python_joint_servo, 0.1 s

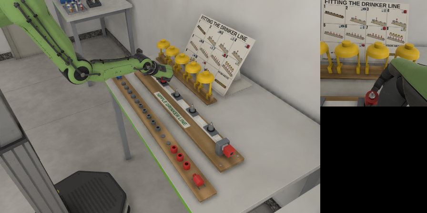R joints 13 -4 64 -32 38, 588 -95 100, 23 43 -88, 88 -48 0, 14, tips 15 27 124, 15 66 125, 7 45 62, -10 43 56. Torso joints 937. Base. Camera -48 -939 786, 45 63 -63, 78 -62 -7
arm.servo_j([0.229, -0.062, 1.117, -0.554, 0.660])
arm.gripper.move(0.014)
arm.move_thumb(0.015, 0.027, 0.124)
arm.move_index(0.015, 0.066, 0.125)
arm.move_middle(0.007, 0.045, 0.062)
arm.move_ring(-0.010, 0.043, 0.056)
torso.move(0.937)
base.move(0.000, 0.000, 0.000)

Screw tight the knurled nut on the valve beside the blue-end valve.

arm.servo_j([0.229, -0.061, 1.117, -0.555, 0.660])
arm.gripper.move(0.018)
arm.move_thumb(0.015, 0.024, 0.124)
arm.move_index(0.015, 0.069, 0.125)
arm.move_middle(0.007, 0.046, 0.062)
